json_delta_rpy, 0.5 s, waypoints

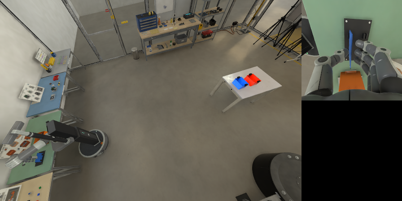R 554 -25 904, 10 -4 -99, 93 -35 10, 17, tips 0 -22 176, 30 19 178, 0 19 178, -30 19 178. Base. Camera -1052 1201 2584, -24 -44 -86, -79 60 -9

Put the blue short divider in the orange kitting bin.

{"arm": {"position": {"x": 0.3, "y": 0.4, "z": -20.7}, "rotation": {"roll": 0.3, "pitch": -0.2, "yaw": -0.3}, "grip": 0.01, "thumb": {"thumb_x": 0.0, "thumb_y": 7.4, "thumb_z": 0.0}, "index": {"index_x": 0.0, "index_y": -7.4, "index_z": 0.0}, "middle": {"middle_x": 0.0, "middle_y": -9.1, "middle_z": 0.0}, "ring": {"ring_x": 0.0, "ring_y": -9.3, "ring_z": 0.0}}}
